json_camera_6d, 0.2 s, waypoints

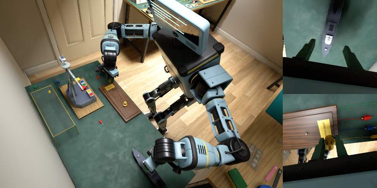R -211 -95 1045, -16 58 80, -69 -64 33, 27. L 49 321 715, -17 58 80, -74 46 -49, 74. Base. Camera 889, 17 -58 -80
{"right": {"position": [-0.211, -0.095, 1.045], "rotation": [-0.702, 0.498, -0.509, -0.693, -0.642, 0.329], "gripper": 0.027}, "left": {"position": [0.049, 0.321, 0.715], "rotation": [0.649, 0.673, -0.354, -0.742, 0.460, -0.488], "gripper": 0.074}, "base": [0.000, 0.000, 0.000]}

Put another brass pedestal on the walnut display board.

{"right": {"position": [-0.198, -0.076, 1.033], "rotation": [-0.592, 0.588, -0.551, -0.789, -0.562, 0.249], "gripper": 0.000}, "left": {"position": [0.049, 0.321, 0.715], "rotation": [0.649, 0.673, -0.354, -0.742, 0.459, -0.488], "gripper": 0.074}, "base": [0.000, 0.000, 0.000]}
